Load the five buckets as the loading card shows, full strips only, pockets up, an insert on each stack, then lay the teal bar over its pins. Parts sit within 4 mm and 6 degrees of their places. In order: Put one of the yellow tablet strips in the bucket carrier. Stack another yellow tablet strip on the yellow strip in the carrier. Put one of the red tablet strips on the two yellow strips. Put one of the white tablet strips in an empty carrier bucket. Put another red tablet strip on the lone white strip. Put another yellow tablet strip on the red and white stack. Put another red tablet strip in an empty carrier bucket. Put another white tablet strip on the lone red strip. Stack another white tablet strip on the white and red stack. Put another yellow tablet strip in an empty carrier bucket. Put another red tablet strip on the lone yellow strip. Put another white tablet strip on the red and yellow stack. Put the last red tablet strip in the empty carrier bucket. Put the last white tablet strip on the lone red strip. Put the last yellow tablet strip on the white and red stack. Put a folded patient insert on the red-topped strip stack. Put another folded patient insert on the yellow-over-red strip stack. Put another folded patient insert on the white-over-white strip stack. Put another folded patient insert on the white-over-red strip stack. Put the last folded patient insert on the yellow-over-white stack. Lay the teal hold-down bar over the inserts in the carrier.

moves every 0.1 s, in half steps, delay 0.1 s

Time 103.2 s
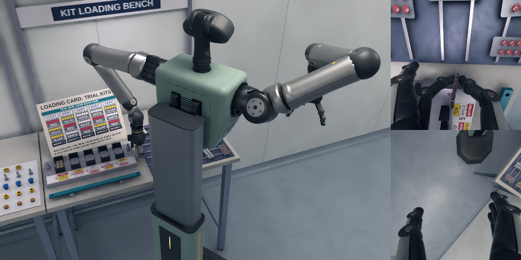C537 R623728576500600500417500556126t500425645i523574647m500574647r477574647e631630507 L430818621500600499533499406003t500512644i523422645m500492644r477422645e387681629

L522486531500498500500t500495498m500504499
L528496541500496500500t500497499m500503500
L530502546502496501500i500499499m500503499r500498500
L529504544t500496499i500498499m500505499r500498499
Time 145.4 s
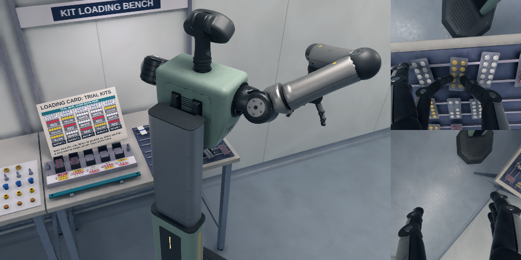C537 R623728576500600500417500556126t500425645i523574647m500574647r477574647e631630506 L505820622500600500403500477011t500517644i523410639m500488646r477407637e451713662

Li500506503m500517492r500506504
Lt500487495i500506503m500518491r500507504
Li500506503r500506504
Li500506503r500505503
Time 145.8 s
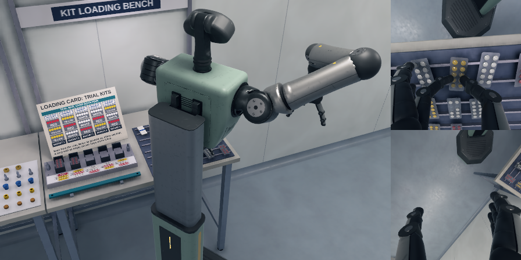C537 R623728576500600500417500556126t500425645i523574647m500574647r477574647e631630506 L505820622500600500403500477011t500517644i523417642m500488646r477415642e452713662

hold
L498498499
hold
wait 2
L496476499
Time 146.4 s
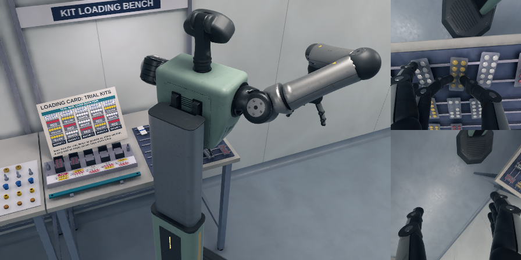C537 R623728576500600500417500556126t500425645i523574647m500574647r477574647e631630506 L505819622500600500403500477011t500517644i523421645m500488646r477417643e451713662

L488454499
L460446495
L428448489500498500500
L404462487e408462488
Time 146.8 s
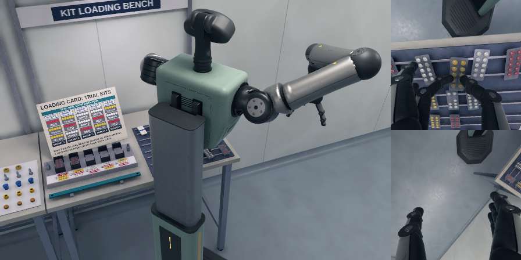C537 R623728576500600500417500556126t500425645i523574647m500574647r477574647e631630506 L499810621500600500403500477011t500517644i523421645m500488646r477417643e442706662

L394480484500498500500
L392488483500496500500
L390488485
L392486485500498500500
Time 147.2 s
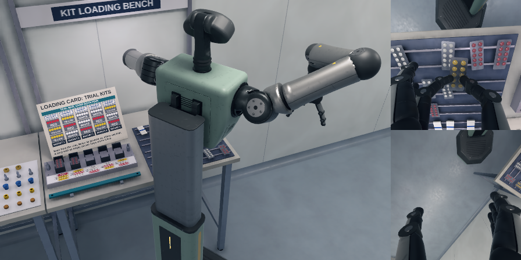C537 R623728576500600500417500556126t500425645i523574647m500574647r477574647e631630506 L476805618501600500403501475011t500517644i523421645m500488646r477417643e415698653

L390486485500496500500
L391490487
L392492485500498500500
L389492482500496500500
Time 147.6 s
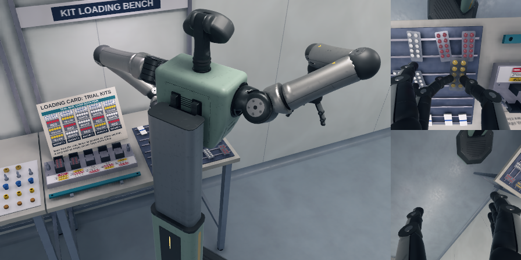C537 R623728576500600500417500556126t500425645i523574647m500574647r477574647e631630506 L452803616500600500404500472011t500517645i523421645m500488646r477417643e390683632

L387492482e438420384
L392494483501498498500
L394496486502498499500
L390496485502496501500
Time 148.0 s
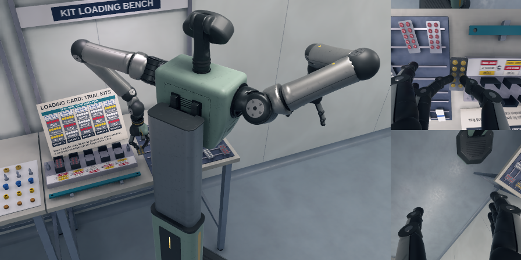C537 R623728576500600500417500556126t500425645i523574647m500574647r477574647e631630506 L427802613501600500405501470011t500517645i523421645m500488646r477417643e379666609

L394496486e491452437
L392498485500498500500e495460446
L394502486501496498500e499470462
L392502483e501478469
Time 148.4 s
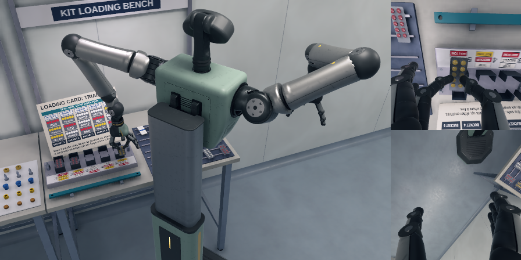C537 R623728576500600500417500556126t500425645i523574647m500574647r477574647e631629507 L403801611501600501405501468011t500517645i523421645m500488646r477417643e378657598

L391500481500498500500e501484475
L391498481500496500500e501488482
L392496483e500494485
L394496486500496500500
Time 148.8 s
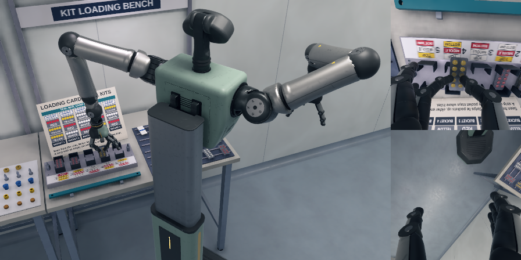C537 R623728576500600500417500556126t500425645i523574647m500574647r477574647e631630507 L379801608502600501406502465011t500517645i523421645m500488646r477417643e378654594

L392500485
L398506485502498501500
L408512486501498502500
L438520490e492534493
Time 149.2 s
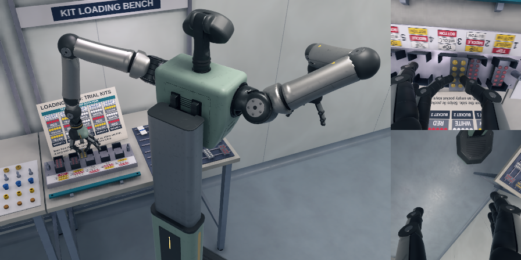C537 R623728576500600500417500556126t500425645i523574647m500574647r477574647e631630507 L356802605502600501407502464011t500517645i523421645m500488646r477417643e377658593

L464524494e488542455
L487518496e491532452
L500506494e496516478
hold
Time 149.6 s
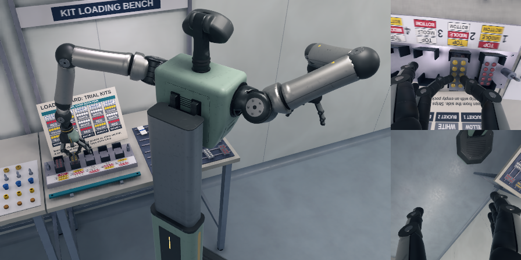C537 R622728576500600500417500556126t500425645i523574647m500574647r477574647e631630507 L349807605502600501407502463011t500517645i523421645m500488646r477417643e375664586

hold
hold
hold
hold
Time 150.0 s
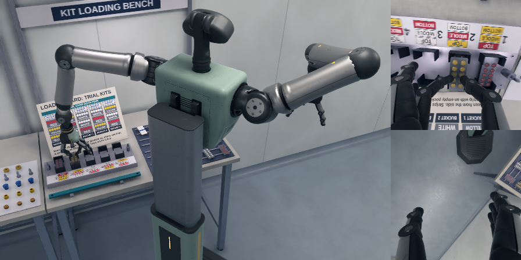C537 R623728576500600500417500556126t500425645i523574647m500574647r477574647e631629507 L349807604501600501407501463011t500517645i523421645m500488646r477417643e375664586

L502498499
hold
hold
hold
L499508498499500498500e498516487
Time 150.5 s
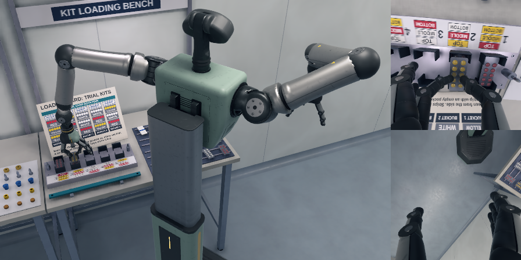C537 R623728576500600500417500556126t500425645i523574647m500574647r477574647e631629507 L350807605501600501407501463011t500517645i523421645m500488646r477417643e375664586

L497520495497498497500e496536465
L497524495e496546457
L499524496e499540462
L503514497e500526479
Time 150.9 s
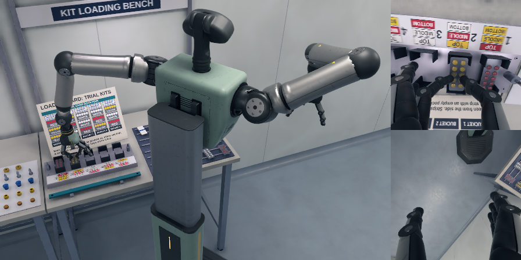C537 R623728576500600500417500556126t500425645i523574647m500574647r477574647e631630507 L349811604502600500407502462011t500517645i523421645m500488646r477417643e374673578

Le500508492
L502498501
hold
Lr500501500
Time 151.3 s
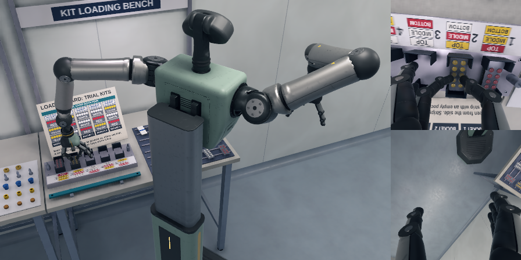C537 R623728576500600500417500556126t500425645i523574647m500574647r477574647e631630507 L349812604502600499407502463011t500517645i523421645m500488646r477417643e374674577

Lt500492496i500495497m500512494r500496497
L499498498t500499499i500486492m500500499r500488492
L499496498t500505500i500481489m500492500r500484490
L501492498t500506501i500483489m500491501r500484489
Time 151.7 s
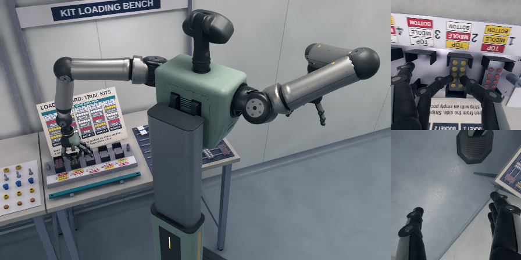C537 R623728576500600500417500556126t500425645i523574647m500574647r477574647e631630507 L349812604502600499407502463013t500517644i523409638m500487645r477408637e374673577

L503474497t500506501i500489491m500491502r500490492
L509456496t500503501i500495495m500497501
L538454497t500502500m500498500r500498498
L573462498t500501500
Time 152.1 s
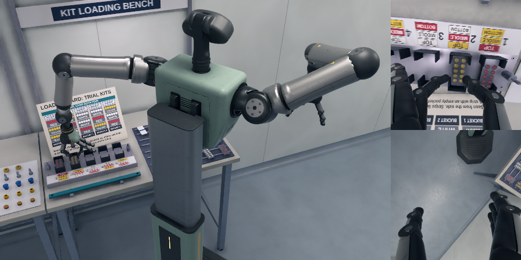C537 R623728576500600500417500556126t500425645i523574647m500574647r477574647e631630507 L353805604502600499407502463025t500522645i523402633m500480647r477401632e375666575

L599476497e508470473
L609490498i500496496r500496496e505488474
L611496499e503492490
L609498498500500500500i500494494e500484523
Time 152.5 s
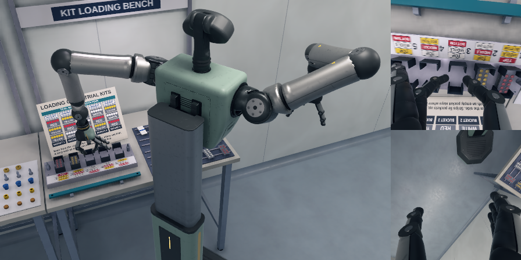C537 R623728576500600500417500556126t500425645i523574647m500574647r477574647e631630507 L376802603502600500407502462027t500523645i523402633m500479646r477400632e376661571

L607498498r500497498e498490529
L609496498500500500500
L602500499i500496496r500497497
L606502495
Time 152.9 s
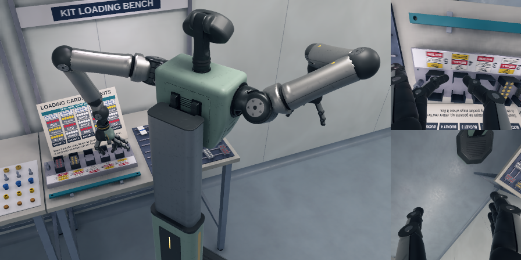C537 R623728576500600500417500556126t500425645i523574647m500574647r477574647e631630507 L399801603501600499407501462027t500523645i523401632m500479646r477398630e376662576

L604502495r500499499e493536525
L601498496502500501500e494542529
L590498497e495542540
L577500500i500496496e500530585
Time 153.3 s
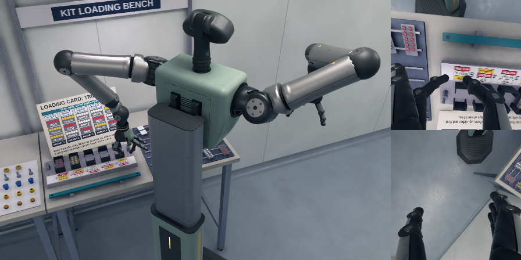C537 R623728576500600500417500556126t500425645i523574647m500574647r477574647e631629507 L421801602500600500407501462027t500523645i523402633m500479646r477397629e374670583

L573504500500502500500e512524639
L571508498e529530665
L572512496e543542658
L572516496i500496496e560556645
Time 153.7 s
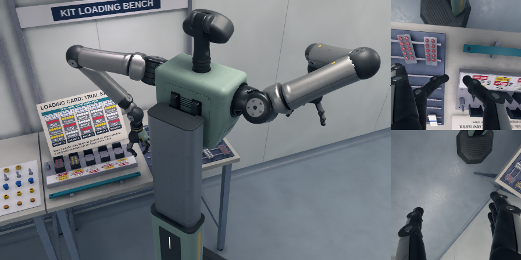C537 R623728577500600500417500556126t500425645i523574647m500574647r477574647e631630507 L437803602500600500407500463027t500523645i523402633m500479646r477397629e381677616

L574524497500500500500
L572532496e590580620
L557536496e575570584
L537534494i500496496e550556542
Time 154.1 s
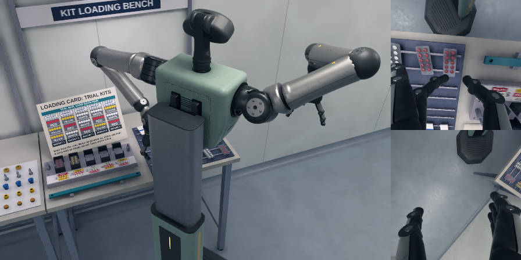C537 R623728577500600500417500556126t500425645i523574647m500574647r477574647e631630507 L452810601500600500407500463027t500523645i523402633m500479646r477397629e398693641

L517522499
hold
L499500498
Li500496496
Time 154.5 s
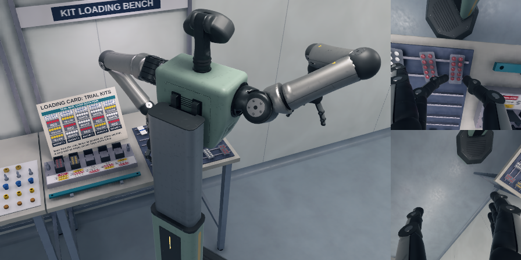C537 R623728576500600500417500556126t500425645i523574647m500574647r477574647e631630506 L454813601500600500407500463027t500523645i523402633m500479646r477397629e401696643

hold
hold
L498500499
L496500499i500496496
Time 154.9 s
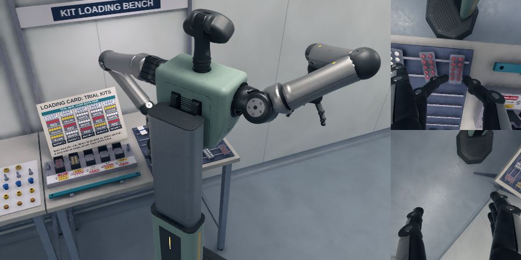C537 R623728576500600500417500556126t500425645i523574647m500574647r477574647e631630507 L455813601500600500407500463027t500523645i523403634m500479646r477397629e401696643

hold
hold
hold
Li500496497
L499506498
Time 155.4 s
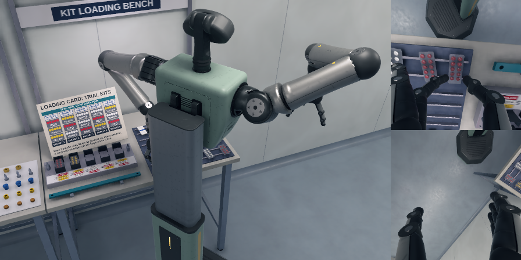C537 R623728576500600500417500556126t500425645i523574647m500574647r477574647e631630507 L454813601500600500407500463027t500523645i523403634m500479646r477397629e401696643

L500518500
L502528501i500496496e508522500
L502528501e505522497
L499522498i500496497e504516499
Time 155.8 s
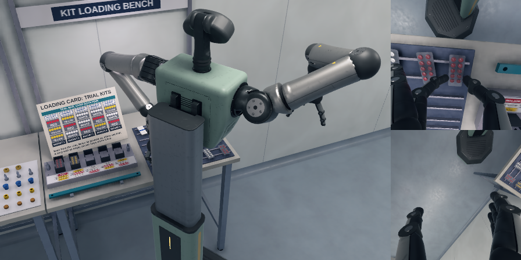C537 R623728576500600500417500556126t500425645i523574647m500574647r477574647e631630507 L454818602500600500407500463027t500523645i523400632m500479646r477397629e403700643

Li500498498
Li500496497
hold
Lt500497500i500499499m500502500
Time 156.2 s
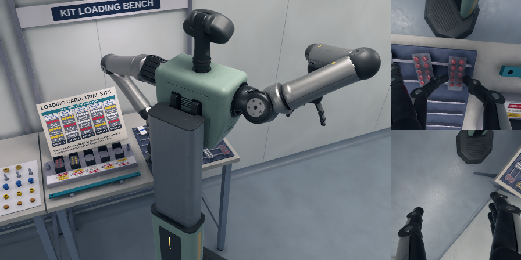C537 R623728576500600500417500556126t500425645i523574647m500574647r477574647e631630506 L454820601500600500407500463027t500523645i523397629m500479646r477397629e403701643

Lt500495500m500504500
Lt500495500m500504500
Lt500495500m500504500
Lt500495500m500504500
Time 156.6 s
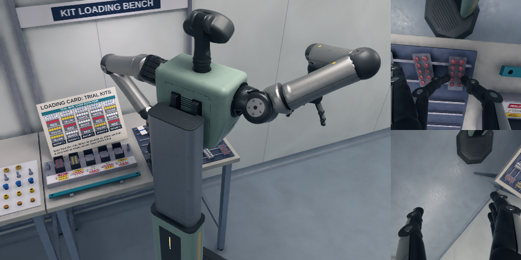C537 R623728576500600500417500556126t500425645i523574647m500574647r477574647e631630507 L454820602500600500407500463018t500518645i523400631m500483646r477397629e403701643

Lt500495500m500504500
Lt500495500m500504500
Lt500495500m500505500
Lt500495500m500502500
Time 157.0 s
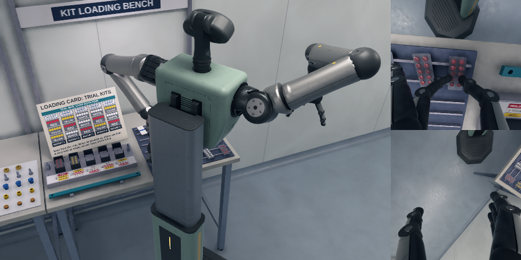C537 R623728576500600500417500556126t500425645i523574647m500574647r477574647e631630507 L454819601500600500407500463011t500513646i523400631m500485647r477397629e403701643

Lt500496498i500498498m500507497r500501501
Lt500491495i500501501m500515493r500506505
Lt500487493i500505504m500522489
Li500507506r500506505
L499492498i500507506r500506505
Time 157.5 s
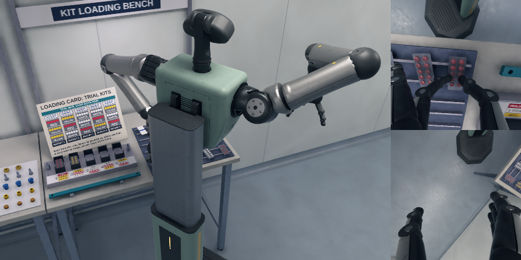C537 R623728576500600500417500556126t500425645i523574647m500574647r477574647e631630507 L454819602500600500407500463011t500513645i523404635m500486647r477403633e403701643

L496474499i500507505r500506505
L485454500r500507505
L460438501r500507504
L435438502501500498500
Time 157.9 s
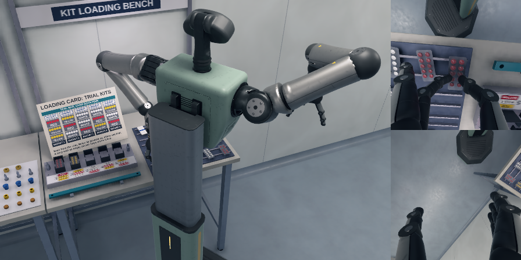C537 R623728577500600500417500556126t500425645i523574647m500574647r477574647e631630506 L450810602500600500407500463011t500513645i523413642m500486647r477411639e395691637

L412452501501500496500r500506503e433388416
L399466502504500495500r500507504e454390422
L394480507e472402438
L393488509503502497500r500506503e484416447
